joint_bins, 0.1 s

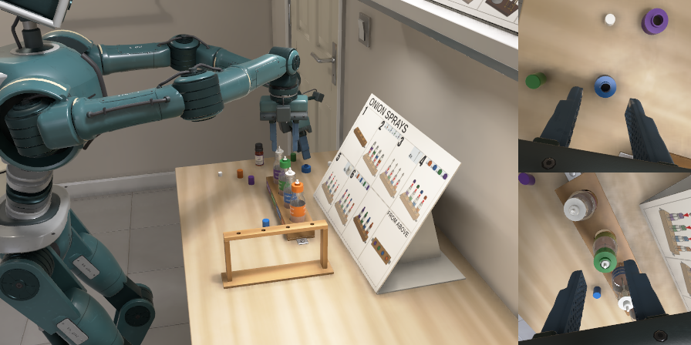R joints 99 9 -99 60 -78 88 154, 564 -39 1014, 0 0 -100, 97 -24 0, 39. L joints 89 13 -106 49 -88 68 -137, 651 136 914, 21 2 -98, 11 -99 0, 44. Torso joints 413. Base. Camera 301 -1313 1575, 14 89 -44, 98 -17 -4

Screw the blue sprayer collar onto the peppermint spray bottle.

128 128 128 128 128 128 128 90 128 128 128 128 128 128 128 102 128 128 128 128
